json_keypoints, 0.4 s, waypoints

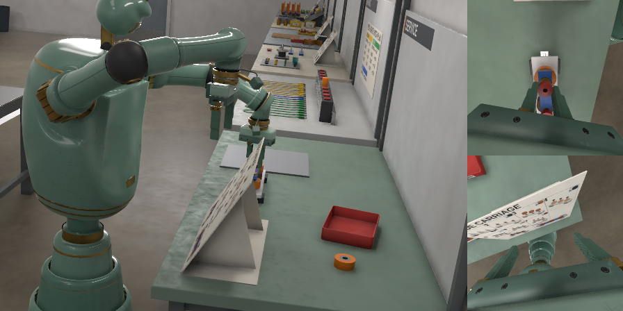R 452 -146 350, 0 0 -100, 0 -100 0, 110. L 449 321 124, 0 0 -100, -99 10 0, 27. Base. Camera 856 -1664 769, -22 93 -30, 96 26 9
{"right": {"points": [451.9, -146.3, 470.3, 451.7, -81.4, 350.3, 451.7, -211.4, 350.4]}, "left": {"points": [449.5, 321.8, 243.8, 426.0, 323.9, 123.8, 472.5, 319.1, 123.7]}, "base": [0.0, 0.0, 0.000]}

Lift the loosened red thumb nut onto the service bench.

{"right": {"points": [451.8, -146.4, 470.3, 451.6, -81.5, 350.3, 451.7, -211.5, 350.4]}, "left": {"points": [482.4, 316.4, 261.0, 470.0, 330.2, 141.1, 494.0, 302.1, 141.0]}, "base": [0.1, -0.1, 0.000]}
